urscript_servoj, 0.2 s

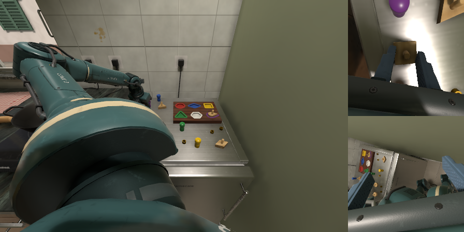R joints 31 132 44 97 -27 99 -126, 187 -237 580, 60 31 -74, -2 -92 -40, 110. L joints 55 116 -87 93 -80 42 15, 240 698 40, 28 21 -94, 62 -79 1, 32. Torso joints 378. Base. Head 60 38. Camera 72 75 469, 39 68 -62, 87 -50 0
servoj([0.5334, 2.2991, 0.7737, 1.6847, -0.4788, 1.7202, -2.1916]) # right
rq_move(0) # right
servoj([0.9620, 2.0281, -1.5106, 1.6174, -1.4002, 0.7281, 0.2547]) # left
rq_move(180) # left
set_torso([0.378])
set_base([0.000, 0.000, 0.0000])
set_head([1.0477, 0.6645])

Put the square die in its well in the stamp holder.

servoj([0.9589, 2.0142, -1.5193, 1.6062, -1.4031, 0.7155, 0.2578]) # left
